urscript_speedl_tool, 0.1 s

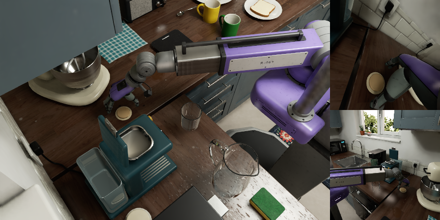R -169 905 615, 0 100 0, -97 0 -25, 93, tips 15 -10 122, 23 103 119, 6 105 123, -9 33 83, -19 33 75. Camera 952, 0 83 55, 100 0 0

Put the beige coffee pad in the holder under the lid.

speedl(in_tool([0.000, 0.000, 0.000, 0.00, 0.00, 0.00]), a=5)
rq_move(1)
set_thumb([-0.001, 0.030, 0.000])
set_index([-0.001, -0.031, 0.010])
set_middle([-0.001, -0.030, 0.000])
set_ring([-0.001, 0.005, -0.011])
set_little([0.010, -0.019, -0.047])
